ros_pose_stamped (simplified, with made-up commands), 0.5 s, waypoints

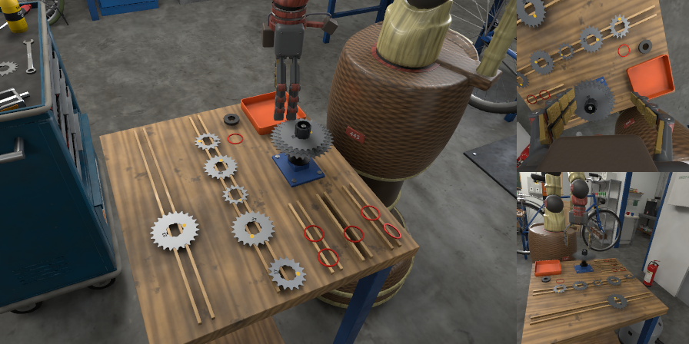R 452 -66 177, 1 1 -100, -66 -75 -1, 111. Base. Camera 1000 391 668, -51 -48 -71, -71 71 3
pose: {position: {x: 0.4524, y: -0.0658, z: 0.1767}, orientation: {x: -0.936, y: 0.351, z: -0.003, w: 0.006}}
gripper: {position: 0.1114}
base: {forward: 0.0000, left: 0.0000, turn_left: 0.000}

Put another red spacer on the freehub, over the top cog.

pose: {position: {x: 0.4750, y: -0.1705, z: 0.1091}, orientation: {x: -0.937, y: 0.351, z: 0.003, w: 0.002}}
gripper: {position: 0.0507}
